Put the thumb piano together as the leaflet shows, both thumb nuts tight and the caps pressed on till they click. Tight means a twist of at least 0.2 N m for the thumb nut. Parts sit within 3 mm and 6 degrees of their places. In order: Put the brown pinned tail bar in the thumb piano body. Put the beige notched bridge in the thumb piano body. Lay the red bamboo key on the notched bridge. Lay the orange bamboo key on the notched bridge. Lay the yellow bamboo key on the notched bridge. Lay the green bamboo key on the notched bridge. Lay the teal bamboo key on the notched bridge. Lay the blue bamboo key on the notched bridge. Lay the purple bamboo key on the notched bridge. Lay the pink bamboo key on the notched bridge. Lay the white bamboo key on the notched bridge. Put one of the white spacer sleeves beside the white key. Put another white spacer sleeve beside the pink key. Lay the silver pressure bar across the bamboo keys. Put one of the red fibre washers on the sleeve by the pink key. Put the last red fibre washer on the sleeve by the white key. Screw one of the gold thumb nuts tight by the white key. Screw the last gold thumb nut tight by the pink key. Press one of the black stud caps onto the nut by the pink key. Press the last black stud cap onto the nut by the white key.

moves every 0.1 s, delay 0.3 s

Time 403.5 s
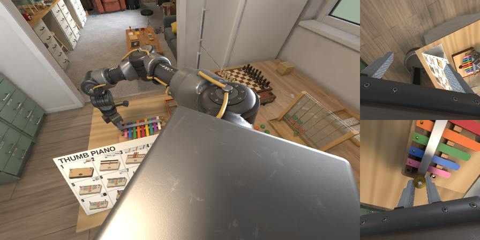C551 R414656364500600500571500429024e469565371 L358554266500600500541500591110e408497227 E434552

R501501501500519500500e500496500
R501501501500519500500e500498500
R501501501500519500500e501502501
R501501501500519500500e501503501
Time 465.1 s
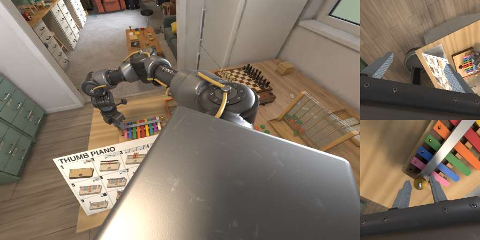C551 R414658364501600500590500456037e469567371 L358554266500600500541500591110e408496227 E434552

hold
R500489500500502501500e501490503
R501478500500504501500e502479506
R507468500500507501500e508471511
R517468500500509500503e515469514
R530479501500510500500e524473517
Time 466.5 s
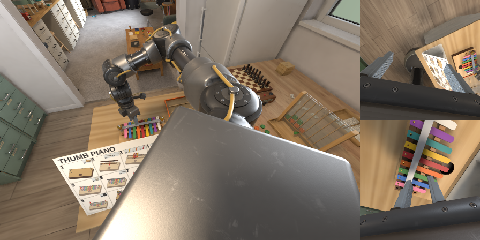C551 R440645364499600500573501432033e493553384 L358554266500600500541500591110e408496226 E434552

R548502502500511500496
R549503501500511500500
R548505498500510500500
R545509492499510499500
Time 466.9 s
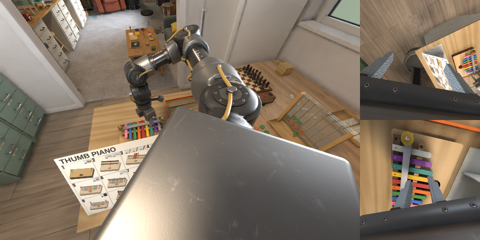C551 R460647365499600500562500421033e511554388 L358555266500600500541500591110e408497226 E434552

R541512486499509499500
R539515483500509500500
R538516481500509500500
R538516479500509500500
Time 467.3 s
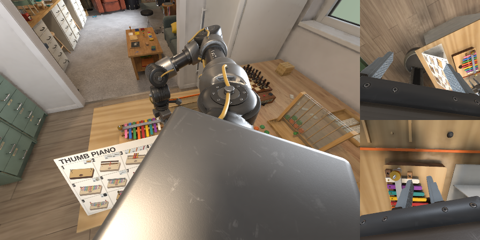C551 R480649364499600500549500413029e529555388 L358555266500600500541500591110e407497226 E434552

R537517480500508500500
R530522484500507500500
R521526489500505500500
R510524495
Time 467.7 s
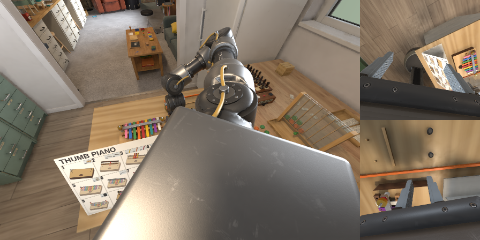C551 R496656356499600500537500407029e540557387 L358555266500600500541500591110e407497226 E434552

R503518499
R500510500
hold
hold
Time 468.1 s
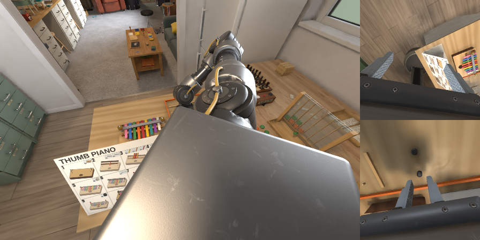C551 R505665351500600501530501405029e543560386 L358555266500600500541500591110e407497226 E434552

hold
hold
hold
R500502500
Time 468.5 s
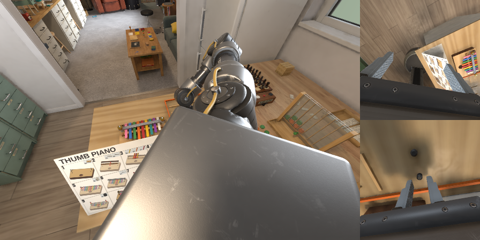C551 R506668352500600500530501405029e543561386 L358555266500600500541500591110e407497226 E434552

R501505500
R501509501499500499500e494502502
R501511501e493503502
R500511501e495504501
R501509500e496504500
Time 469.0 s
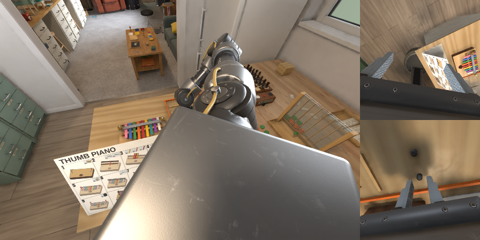C551 R506669352499600500530500405029e543561386 L358555266500600500541500591110e407497226 E434552

R500507500
R500504499
R501502500
hold
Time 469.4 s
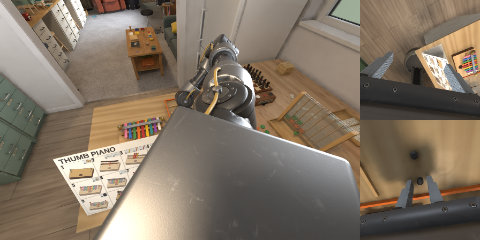C551 R506673352500600499530499405029e540562386 L358554266500600500541500591110e408496227 E434552

hold
hold
R500499500500499500471
hold
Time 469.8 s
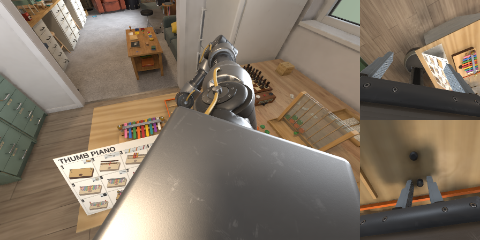C551 R506674352500600499530499405029e539562386 L358554266500600500541500591110e408496227 E434552

R499500500500500500500
hold
hold
hold
